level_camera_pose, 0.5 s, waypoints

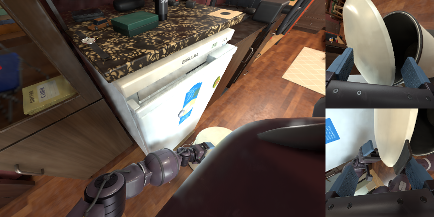R 392 545 146, -76 58 31, 53 82 -22, 94. L 251 641 168, 89 41 22, -28 85 -45, 94. Camera 1065, 0 80 60, 100 0 0
R598636287424558531553582478094 L563660292589541522472585455094

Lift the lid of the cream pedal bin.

R598636287424557531553582478094 L565661293588541523472585455094
